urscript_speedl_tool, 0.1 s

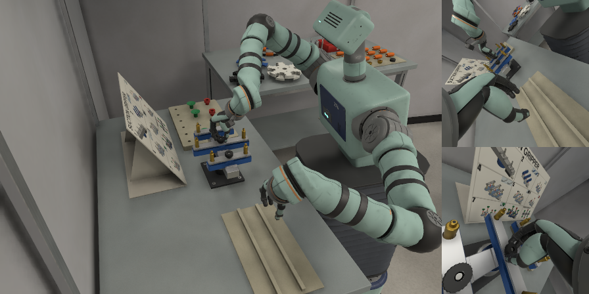R -22 623 914, -1 100 0, -75 0 66, 18, tips 7 23 104, 19 52 105, 3 54 106. L 110 611 584, 0 100 0, 31 0 -95, 36, tips 13 -15 104, 18 -64 105, 3 -63 105. Base. Camera 750, -2 58 81, 100 3 0

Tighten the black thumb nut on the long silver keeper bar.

speedl(in_tool([0.000, 0.000, 0.000, 0.00, 0.00, 0.00]), a=5) # right
rq_move(192) # right
set_thumb([0.000, 0.000, 0.000]) # right
set_index([0.000, 0.000, 0.000]) # right
set_middle([0.002, 0.015, 0.003]) # right
speedl(in_tool([0.000, 0.000, 0.000, 0.00, 0.00, 0.00]), a=5) # left
rq_move(141) # left
set_thumb([0.000, 0.000, 0.000]) # left
set_index([0.000, 0.000, 0.000]) # left
set_middle([0.000, 0.000, 0.000]) # left
set_base([0.000, 0.000, 0.00])
